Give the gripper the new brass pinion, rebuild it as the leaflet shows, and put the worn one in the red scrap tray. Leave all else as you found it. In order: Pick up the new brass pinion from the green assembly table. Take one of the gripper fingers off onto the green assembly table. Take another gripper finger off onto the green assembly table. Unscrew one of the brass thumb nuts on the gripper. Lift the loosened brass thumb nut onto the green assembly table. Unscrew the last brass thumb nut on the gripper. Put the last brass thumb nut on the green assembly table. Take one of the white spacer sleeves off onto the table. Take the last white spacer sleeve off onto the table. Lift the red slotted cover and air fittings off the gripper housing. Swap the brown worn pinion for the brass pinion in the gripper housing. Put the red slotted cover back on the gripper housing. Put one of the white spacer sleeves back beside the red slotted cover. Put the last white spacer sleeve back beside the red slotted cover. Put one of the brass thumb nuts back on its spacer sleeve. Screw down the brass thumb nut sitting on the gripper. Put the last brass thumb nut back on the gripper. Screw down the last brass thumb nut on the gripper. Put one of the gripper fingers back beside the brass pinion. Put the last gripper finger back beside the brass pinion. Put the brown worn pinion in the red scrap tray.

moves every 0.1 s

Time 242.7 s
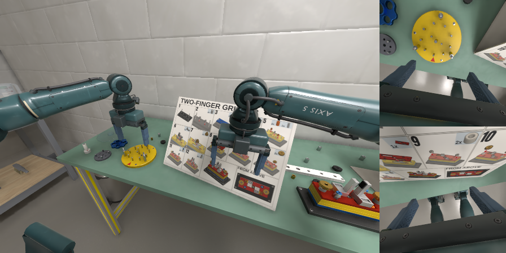C528 R536570319500600500595500469110e598526279 L446572354501600500595499469110e394529303 E518528

hold
R500499500 L500499500
R500495500e500495500 L500495500e500495500
R500489500e500488500 L500488500e500488500
R500483500e500482500 L500483500e500482500
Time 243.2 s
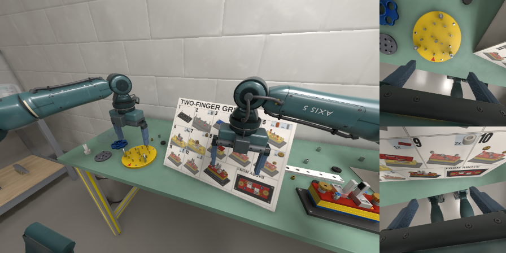C528 R536570319500600500595500469110e598525279 L446572354501600500595499469110e394528303 E518528

R500479500e500479500 L500479500e500479500
R500474500e500477500 L500475500e500477500
R500471500e499475500 L500471500e501476500
R500476500e500477500 L500476500e500478500
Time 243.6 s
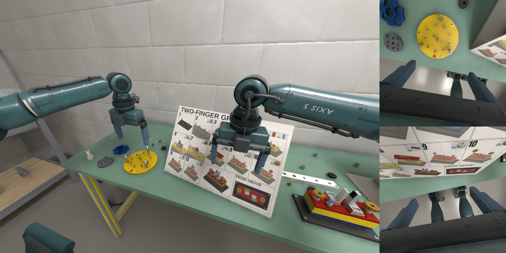C528 R536568319500600500595500469110e598525279 L446570354501600500595499469110e394529303 E518528

R500479500e500478500 L500478500e500479500
R500479500e500478500 L500479500e500478500
R500477500e500478500 L500477500e500478500
R500477500e500478500 L500478500e500478500
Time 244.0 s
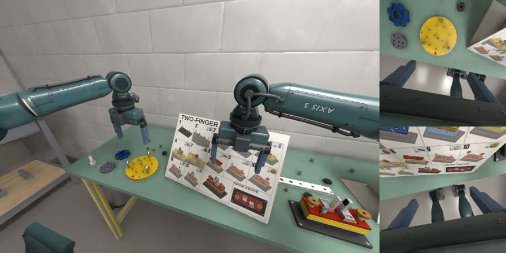C528 R536568319500600500595500469110e598525279 L446570354501600500595499469110e394529303 E518528

R500479500e500479500 L500479500e500478500
R500479500e500479500 L500479500e500479500
R500480500e500480500 L500480500e500479500
R500480500e500479500 L500480500e500479500
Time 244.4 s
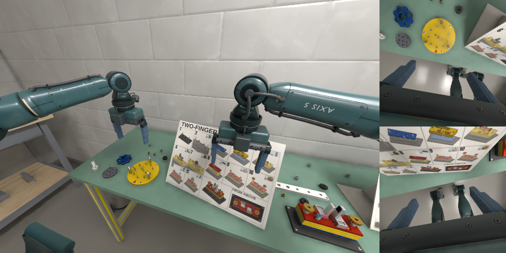C528 R536568319500600500595500469110e598525279 L446570354501600500595499469110e394528303 E518528

R500480500e500479500 L500479500e500479500
R500480500e500479500 L500480500e500480500
R500480500e500480500 L500480500e500480500
R500480500e500480500 L500480500e500480500
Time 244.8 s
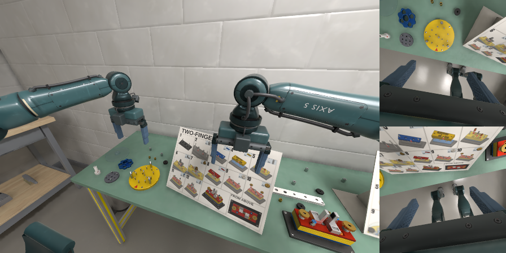C528 R536568319500600500595500469110e598525279 L446570354501600500595499469110e394529303 E518528

R500480500e500481500 L500480500e500480500
R500480500e500480500 L500481500e500480500
R500481500e500480500 L500481500e500480500
R500484500e501482500 L500484500e500481500
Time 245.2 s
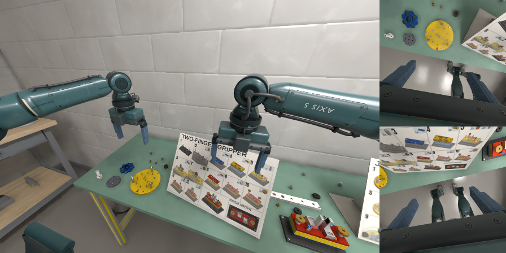C528 R535568319500600500595500469110e598525279 L446570354501600500595499469110e394528303 E518528

R500488500e501485500 L500488500e499484500
R500494500 L500494500e499492500
Le500497500
hold
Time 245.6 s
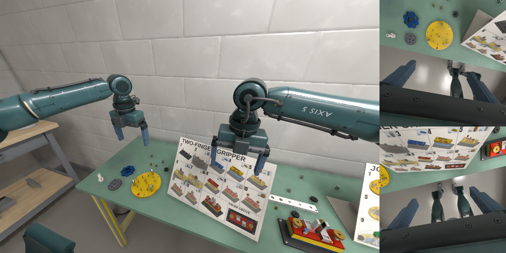C528 R536570319500600500595500469110e598526279 L446572354501600500595499469110e394529303 E518528

hold
hold
R500499500
E490502
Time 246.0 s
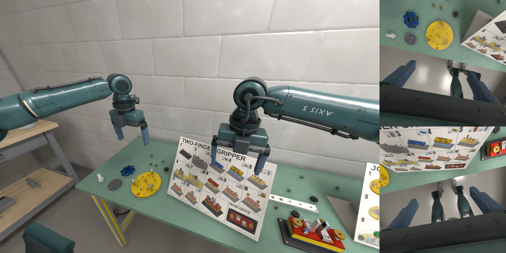C528 R536570319500600500595500469110e598526279 L446572354501600500595499469110e394529303 E518528

E465507
E431515
E401521
E385524
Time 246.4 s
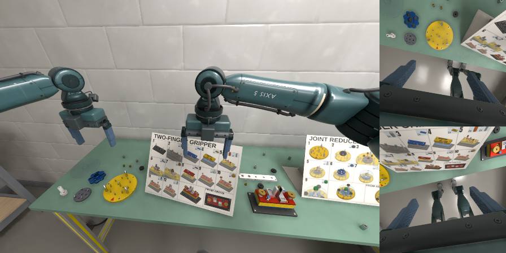C532 R509569325500600500600500497110e580524304 L413570334501600500600499497110e378528270 E502531

E389523
E412519
E447511
hold
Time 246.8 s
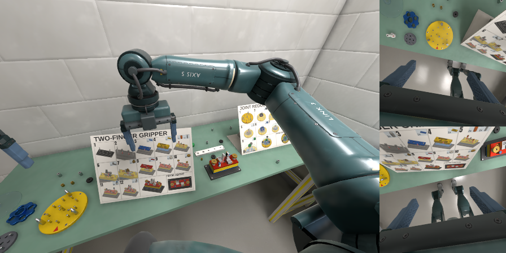C536 R474567322500600500595500532110e549523327 L382569297501600500595499532110e371526224 E481536

hold
hold
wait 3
E504501
E524502
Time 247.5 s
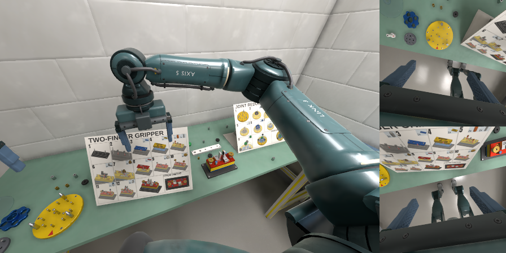C536 R473567321500600500594500534110e547523328 L381569295501600500594499534110e371526222 E480536

E553505
E580507
E590507
E576506
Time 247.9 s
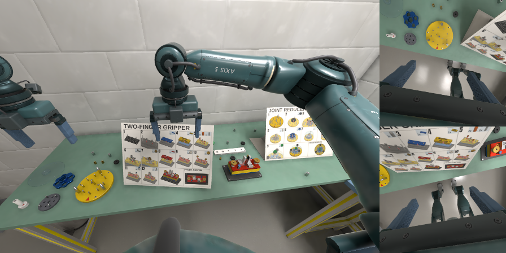C538 R498566326500600500600500508110e572522313 L403568325501600500600499508110e374525257 E495537

E548504
hold
hold
hold
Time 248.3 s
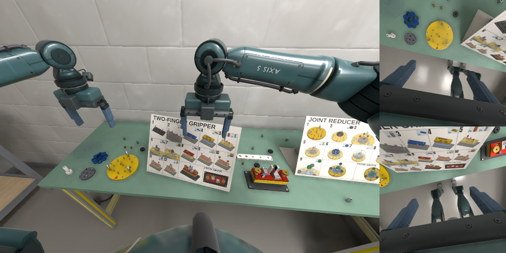C538 R514566325500600500600500491110e584522300 L420568340501600500600499491110e380525278 E505538

hold
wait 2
B501501499
B507505495
B515512488
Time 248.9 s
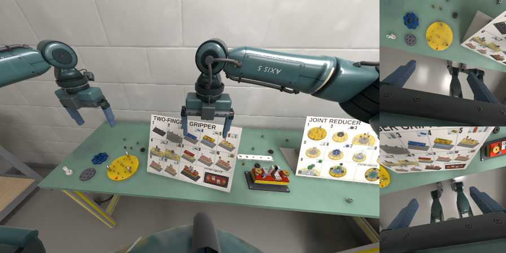C538 R515566326500600501600500491110e584522300 L420568340501600500600499491110e380525278 E505538

B524520481
B532526475
B538530470
B541532468
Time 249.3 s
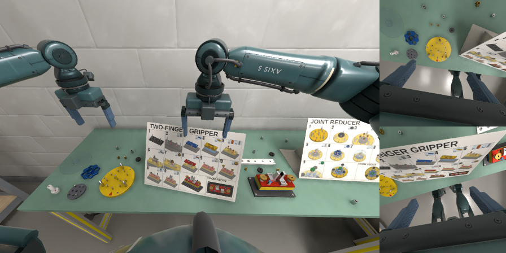C538 R515566325500600500600500491110e585522299 L420568340501600500600499491110e381525275 E505538

B542533467
B540532468
B537530470
B532525475
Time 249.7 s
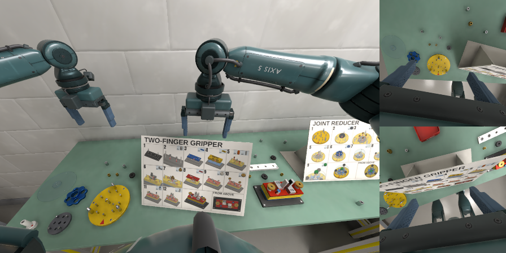C538 R515566325500600500600500491110e585522300 L420568340501600500600499491110e381525278 E505538

B524519481
B515512488
hold
hold
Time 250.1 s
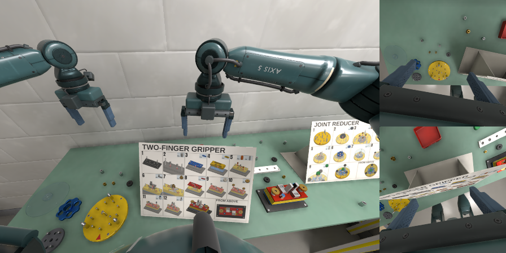C538 R515566325500600500600500491110e585522300 L420568340501600500600499491110e381525278 E505538

hold
hold
hold
hold
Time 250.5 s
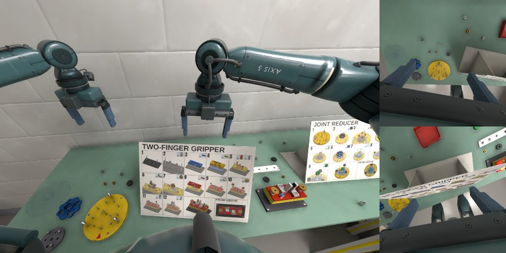C538 R515566325500600500600500491110e585522300 L420568340501600500600499491110e381525278 E505538

hold
L505509503500502500460
L511520508500505500460
L518532513500508500460
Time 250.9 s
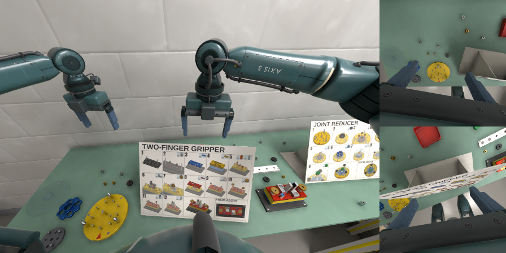C538 R515566325500600500600500491110e585522300 L423573342501600500599499486096e381526280 E505538

L522539517500510500460
L526545519500512500460
L527547519501512500460e519508526
L527547519501512500460
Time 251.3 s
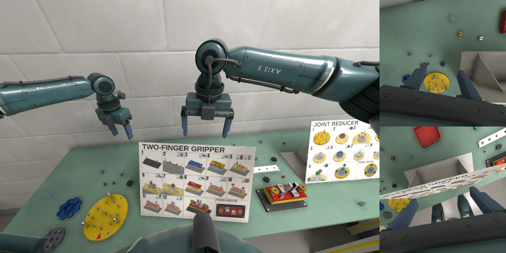C538 R515566325500600500600500491110e585522300 L432590349501600499596499472064e388529290 E505538

L526547519501512501466
L527547520501513501500
L527547520501513500500
L526548519501512500500e529519523
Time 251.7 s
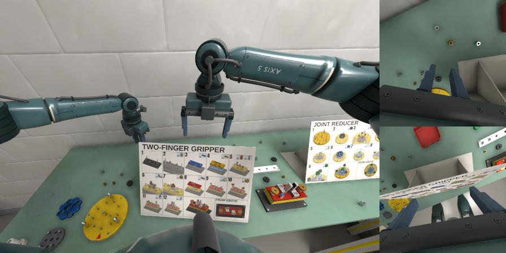C538 R515566325500600500600500491110e584522300 L445612358500600500589500454030e399536301 E505538

L524548517501511500500e530520522
L520548515501509500500
L515544512500507500500
L509536507
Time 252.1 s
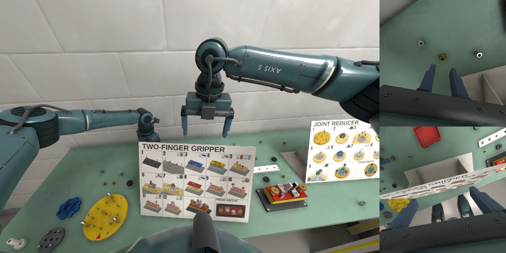C538 R515566325500600500600500491110e585521300 L453631364499600499582500443030e411546309 E505538

L505525504501502500500
L502514502
hold
L500500500
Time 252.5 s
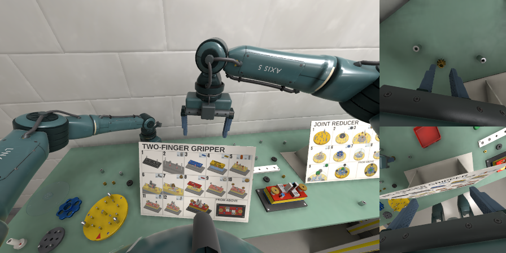C538 R515566325500600500600500491110e585522300 L453636365499600500582501442030e414550310 E505538

hold
L499501500500500500492
L498506500
L498512500
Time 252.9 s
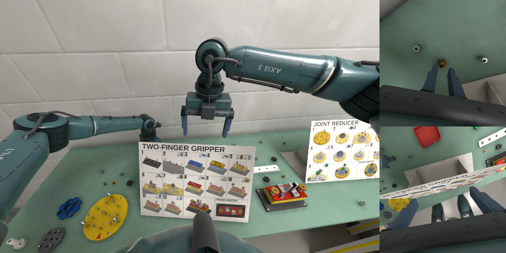C538 R515566325500600500600500491110e584522300 L453638365499600500582501442022e414551310 E505538

L498514500
L498514501
L499512500
L500510500
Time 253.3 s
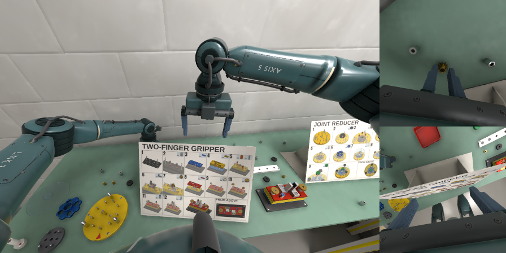C538 R515566325500600500600500491110e585522300 L452643365499600500582501443022e415554310 E505538

L500505500
L500502500
hold
L500500500500500500478
L500500500
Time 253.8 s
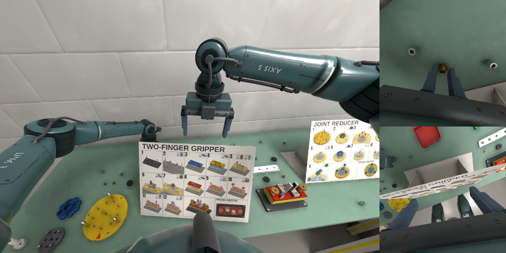C538 R515566325500600500600500491110e585522300 L452644365499600500582501443021e415555310 E505538

hold
hold
hold
hold
L500490500e498490500
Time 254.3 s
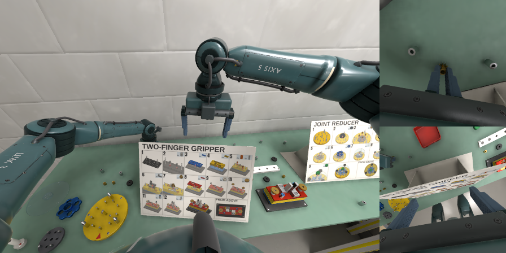C538 R515566325500600500600500491110e585522300 L452644365499600500582501442012e415555310 E505538

L500479500
L500465500
L499458499
L497451498500499500500
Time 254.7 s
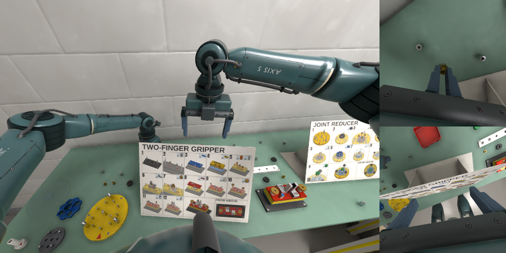C538 R515566325500600500600500491110e585522300 L452632365499600501582501442012e412548309 E505538

L496449495500498500500e484472494
L493449491499496500500e484471491
L490450487499494500500
L487452483499493500500
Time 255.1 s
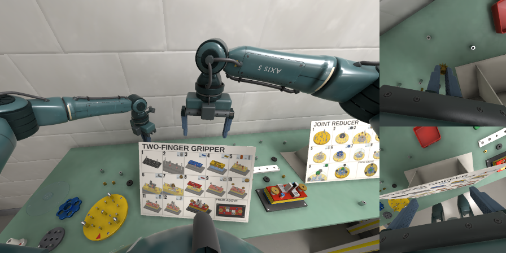C538 R515566325500600500600500491110e584522300 L449610361500600501585501447012e404536305 E505538

L484454480500492500500
L481457475499490500500
L478460472499489500500
L477464470499488499500e473487471
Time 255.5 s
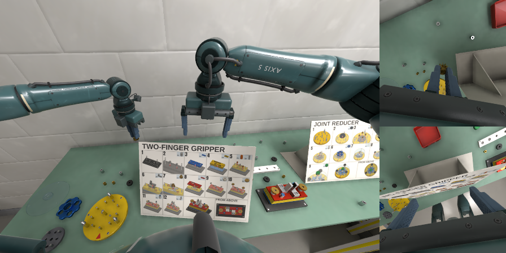C538 R515566325500600500600500491110e585522300 L442592351500600501591501458012e393529295 E505538

L475467468499487499500e473489468
L474468466499486500500
L474469466499486500500
L476472469499487500500
